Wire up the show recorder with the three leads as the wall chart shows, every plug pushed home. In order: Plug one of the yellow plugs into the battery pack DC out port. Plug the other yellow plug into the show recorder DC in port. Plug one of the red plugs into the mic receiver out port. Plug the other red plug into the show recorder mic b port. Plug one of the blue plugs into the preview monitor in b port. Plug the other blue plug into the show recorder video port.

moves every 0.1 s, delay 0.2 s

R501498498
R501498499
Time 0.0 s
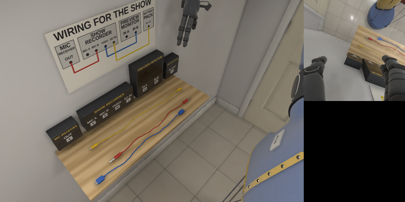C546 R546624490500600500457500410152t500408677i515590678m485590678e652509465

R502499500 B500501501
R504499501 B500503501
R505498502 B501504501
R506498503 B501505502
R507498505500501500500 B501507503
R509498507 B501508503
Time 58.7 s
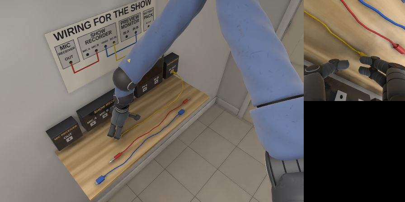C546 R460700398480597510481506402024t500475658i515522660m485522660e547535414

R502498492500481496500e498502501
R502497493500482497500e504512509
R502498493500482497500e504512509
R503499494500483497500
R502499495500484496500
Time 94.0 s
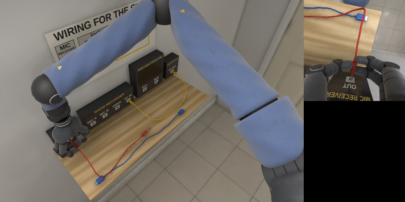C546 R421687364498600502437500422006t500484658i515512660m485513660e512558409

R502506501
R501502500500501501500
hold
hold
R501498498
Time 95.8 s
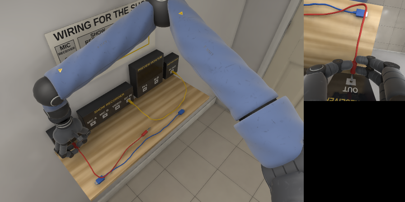C546 R420689365498600502435500424006t500484658i515512660m485513660e511559409

R499499501
R499498501
R499498501
R499498501
R499498501
R499498500
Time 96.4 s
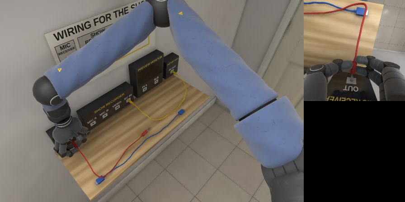C546 R420689366498600502435500424006t500484658i515512660m485513660e511559409

R499498500
R498498501
R498498501
hold
hold
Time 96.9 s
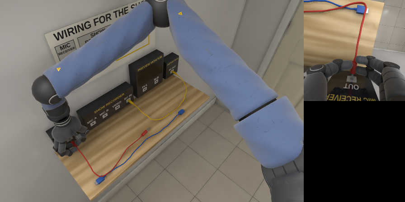C546 R418689367498600502435500424006t500484658i515512660m485513661e511559409

hold
R500498500
R499498501
R498498502
R497498502
R497498502
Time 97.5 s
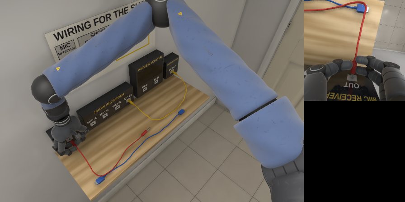C546 R418689368498600502435500424006t500484658i515512660m485513661e511559409

R497499503
R497498503
R498498503
R497498503
R496498503
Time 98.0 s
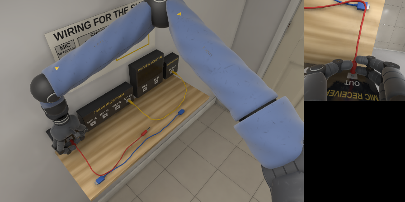C546 R417689369498600501435500424006t500484658i515512660m485513661e510559409

R496498503e496506500
R495498504
R495498504500500500500
R496498504
R497498503
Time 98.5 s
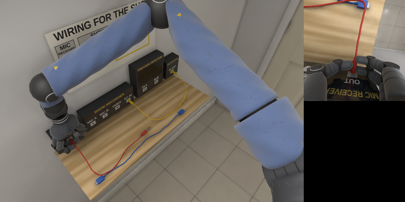C546 R415689370498600502435500424006t500484658i515512660m485513661e510560409

R497498503
R497498502
hold
hold
hold
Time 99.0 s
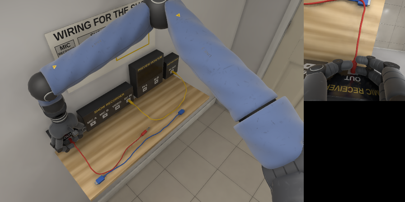C546 R414689371498600502435500424006t500484658i515512660m485513661e509560408

R498498502
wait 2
R497498502
R498498501
R500498500
R501498499
R502498498
R503498497
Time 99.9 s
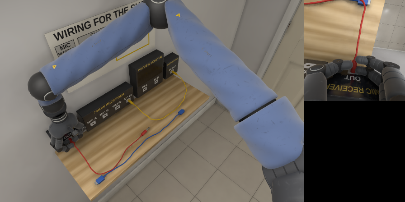C546 R414689371498600502435500424005t500485658i515512660m485513661e509560408

hold
R503498497
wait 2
Rt500509495i500494496m500491495
R502499497t500502498i500501499m500499498
Rt500494501i500509500m500507499
Rt500491502i500511501m500510500
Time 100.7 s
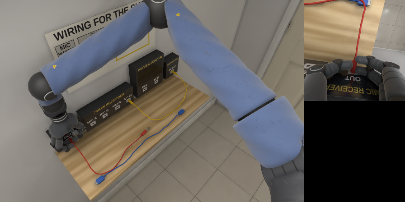C546 R414689371498600501435500424005t500484658i515512660m485513661e510560408

Rt500490502i500510501m500510500
Rt500495500m500505500
Ri500502500
hold
R501498499
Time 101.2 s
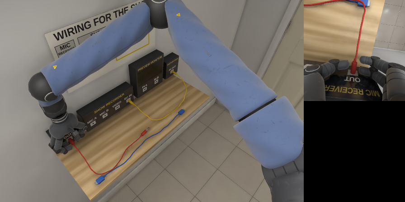C546 R415689371498600502435500424026t500475659i515523660m485523660e509560408

hold
Rt500501500
hold
R501497498
R501494498
R502492497
R503491497
R503490497
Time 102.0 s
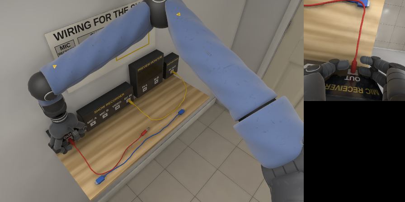C546 R415688370498600502435500424025t500476659i515523660m485523660e510559408

R502490497
R503490496
R504491496
R504492496
R504493496
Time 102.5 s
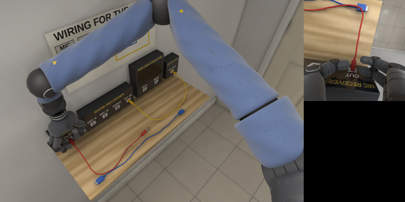C546 R416683369498600502435500424025t500476659i515523660m485523660e512557408

R505494496500501500500
R507495497500502500500
R510495499500504500500e506505506
R513495501500506500500e508501506
R517495503500508500500e510492503
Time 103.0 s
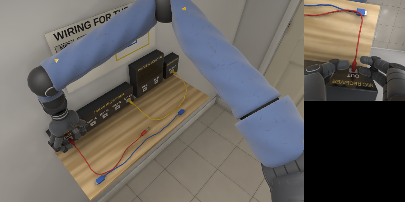C546 R419681368498600502433500426025t500476659i515523660m485523660e514556410

R520495505500510500500e513489503
R523495507500512500500e517497508
R526496510500514499500e520504513
R528496512500516499500
R529496513500518500500e524497511
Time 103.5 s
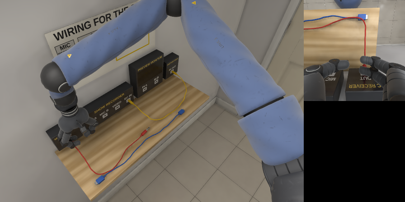C546 R430679372498600502420500440025t500476659i515523660m485523660e523553414

R530496513501519500500e525492509
R531497513501519500500e526498511
R531498512500518499500
R530498512500517499500e525498509
R528499511500516499500e523494506
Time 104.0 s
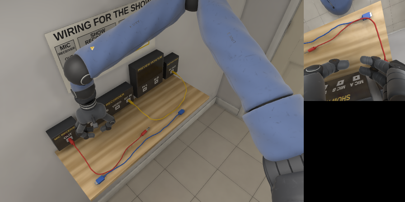C546 R446679380499600503404500471025t500476659i515523660m485523660e538551420

R527501509500516500500e523500508
R527504507500515500500e522509511
R526506508501515499500e520513512
R524508508500514499500e519514511
R523510507500514500500e519515511
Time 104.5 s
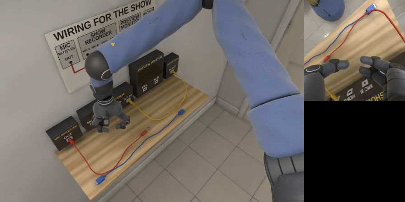C546 R460681385500600503400500499025t500476659i515523660m485523660e551552425

R523510506501513500500e519515511
R523511507501513500500
R522512506500512499500
R520513506500512499500
R519512506500511500500
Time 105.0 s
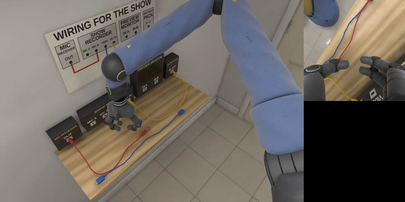C546 R472687390501600503403500524025t500476659i515523660m485523660e561560430

R518512505500510500500
R517511504501509500500
R515511504501508500500
R513510504500508500500
R512509503500507500500
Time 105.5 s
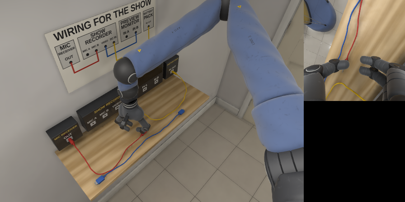C546 R481694393501600503409500541025t500476659i515523660m485523660e569566434

R511508502500506500500
R510508502500506500500
R510507502500505500500
R509506501501505500500
R508505501501504500500
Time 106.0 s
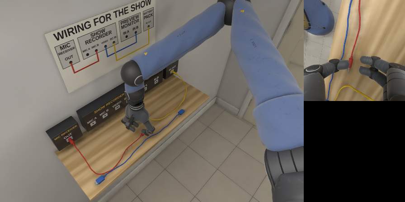C546 R486700395502600503414500551025t500476659i515523660m485523660e574571436

R507506502500504500500
R506504502500503500500
hold
hold
hold
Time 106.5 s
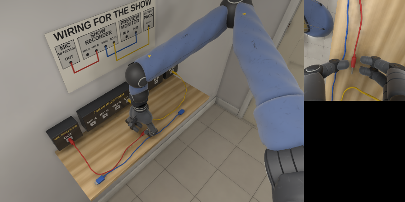C546 R489703397502600503417500556025t500476659i515523660m485523660e577574436

R501499498
hold
R500500499
R500501499
R500504498e499506501
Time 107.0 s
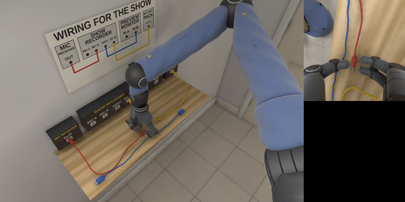C546 R489703396502600503417500556025t500476659i515523660m485523660e577574436

R500505498e498507501
R500507498
R500507498
R501506498
R501504498
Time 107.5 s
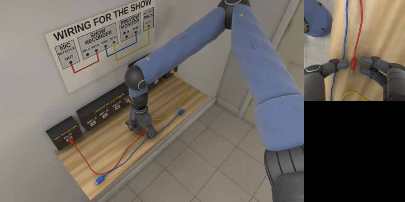C546 R489707396502600503417500556025t500476659i515523660m485523660e575575437

R501503498
R500502499
R500500499
hold
hold
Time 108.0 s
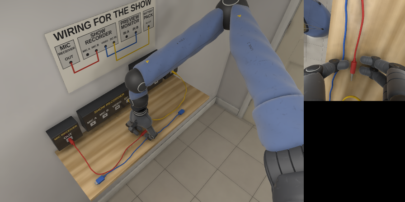C546 R489709396502600503417500556025t500476659i515523660m485523660e574575437

Rt500504500i500496500m500496500
Rt500505500i500495500m500495500
R501499498i500495500
Rt500503500i500495500m500495500
Rt500503500i500495500m500495500
Rt500503500i500495500m500495500
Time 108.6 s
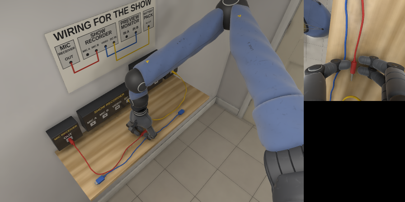C546 R489709396502600503417500556015t500480659i515518660m485518660e574575437

Rt500504500i500495500m500495500
Rt500499500i500495500m500499500
Ri500495500m500501500
Rt500501499i500499499m500498499
Rt500504498i500499498m500496498
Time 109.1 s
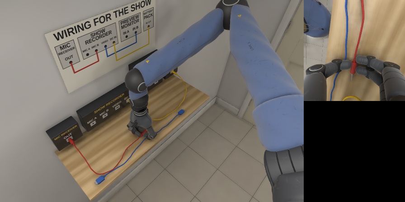C546 R489709396502600503417500556009t500481659i515511661m485515660e574575437

Rt500506498i500498498m500495498
hold
Rt500505498
hold
Rt500505498i500496498
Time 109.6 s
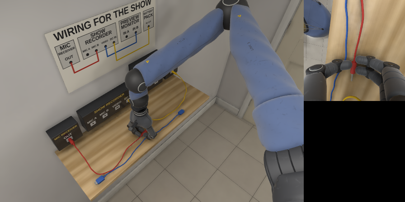C546 R489709396502600503417500556007t500483658i515512660m485514660e574576437

Rm500495498
hold
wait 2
R500497499t500508496i500494497m500493497
R500494499t500510495i500492496m500491496
R500492499t500511495
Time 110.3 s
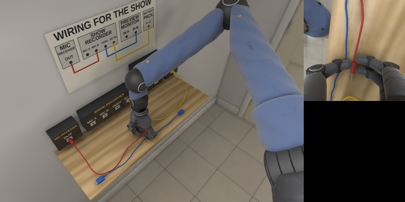C546 R489709396502600503417500556007t500483658i515511660m485513660e574575437

R501492499m500490495
R501493498t500510494i500491495
R501493498t500510494
R501492499
R501491499
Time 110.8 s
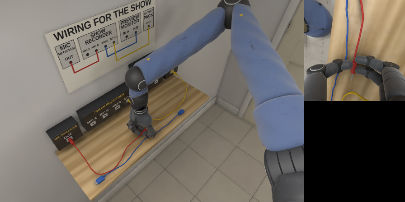C546 R489705396502600503417500556005t500484658i515511660m485513660e575575436

hold
hold
hold
hold
hold
R499496499500498500500
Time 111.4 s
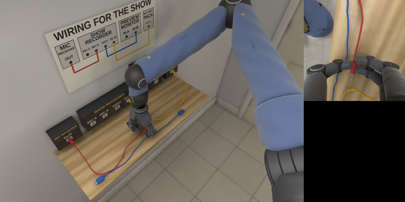C546 R489704396502600503417500556005t500484658i515511660m485513660e576574436

R497493500500496500500
R496492500500495500500
R495493500500494500500
R494492501500493500500
R494491501500493500500
R493489500500492500500
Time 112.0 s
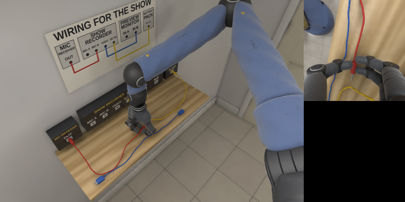C546 R487701396502600503413500549005t500484658i515511660m485513660e574572436

R492488500500490500500
R491488501500489500500e497498499
R491488502500488500500
R490487501500487500500
R489486501500486500500
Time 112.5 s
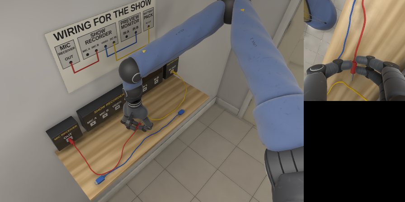C546 R482696397501600503406500533005t500484658i515511660m485513660e572569435

R488487501500484500500
R487487501500483500500
R486488501500483500500
R486490501500482500500
R486492500500482500500e491497498
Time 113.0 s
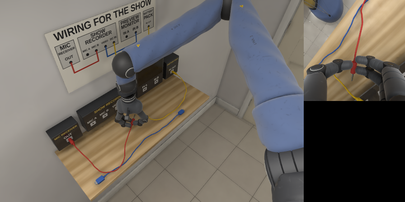C546 R476690399501600503400501505005t500484658i515511660m485513660e568563432

R486494499500482501500e491498498
R487497500500482501500e490496497
R487499500500482500500e488496497
R487500499499483500500
R488500498499484500500
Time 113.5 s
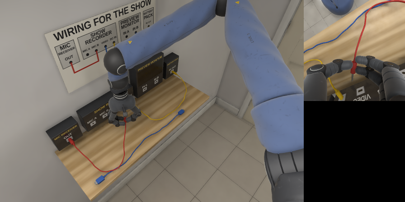C546 R468688399500600503404500472005t500484658i515511660m485513660e561559430

R489499498500485500500
R490498498500486501500
R491498498500487501500
R492499499500488500500
R492499498500489500500
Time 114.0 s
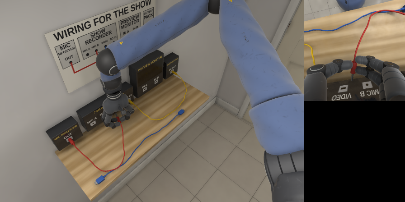C546 R461688399499600501416500446005t500484658i515511660m485513660e556557428

R493500497500490500500
R494499497500492501500
R495499498500493501500
R496499499500494500500
R497499498500494500500
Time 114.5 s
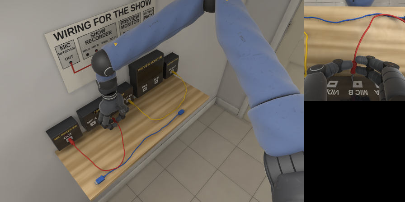C546 R457689399499600501427500431005t500484658i515511660m485513660e552555426

R497499497500495500500
R498499498500496500500
R499499498500497500500
hold
hold
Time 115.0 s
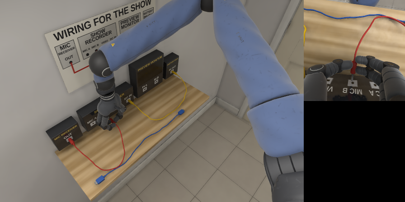C546 R455689398499600501434500425005t500484658i515511660m485513660e550554425

R501498499
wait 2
R500498499
R499498499
R499498499
R499498499
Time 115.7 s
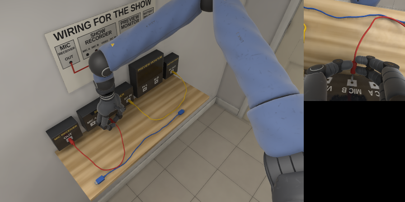C546 R455689398499600501435500424005t500484658i515511660m485513660e549554425

R499498499
R500498500
hold
hold
hold
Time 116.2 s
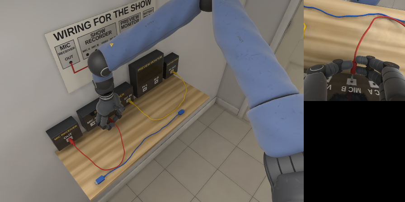C546 R454689399499600501435500424005t500484658i515511660m485513660e549554425

hold
R500498498
Re499506502
R500498499
R499498500
R499498500
R498498500
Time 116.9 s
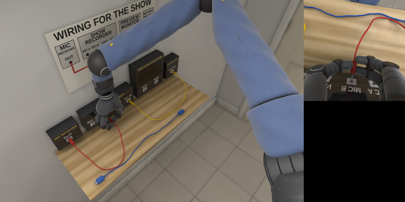C546 R454689399499600501435500424005t500484658i515511660m485513660e549555425

R498498501
R498498501
R498499501
R498499501
R499498501
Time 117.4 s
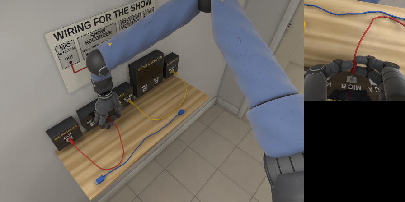C546 R452689400499600501435500424005t500484658i515511660m485513660e548554425

hold
R500498500
hold
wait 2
R499498500
R498498501
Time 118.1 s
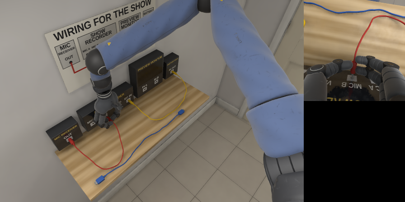C546 R452689401499600501435500424005t500484658i515511660m485513660e548554425

R498498501
R497498502
R497498503
R496499503
R497498502
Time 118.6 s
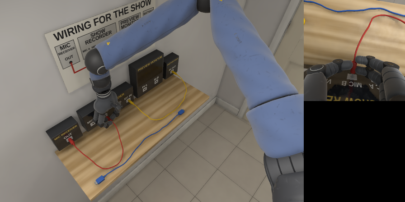C546 R451689402499600501434500424005t500484658i515511660m485513660e547554425

R497498502
R497497503
R496497503
R495498504
R495498504
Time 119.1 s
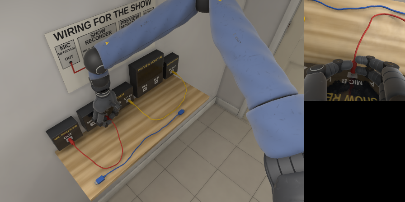C546 R450689403499600501435500424005t500484658i515511659m485513660e546554424

R496498504
R496498504
R497498504
R497498503
hold
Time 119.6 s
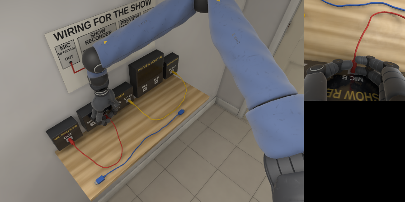C546 R448689405499600501435500424005t500484658i515510659m485513660e545554424

hold
R497498502
R497498503501499501500
R497498504
R497498504501499501500
R497498504501499501500
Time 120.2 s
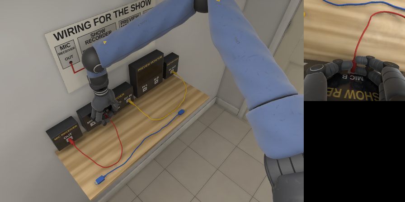C546 R448689405499600501435500424005t500484659i515511659m485513660e545554424

hold
hold
R497498502
R498498501
R499498500500501500500
R500498499
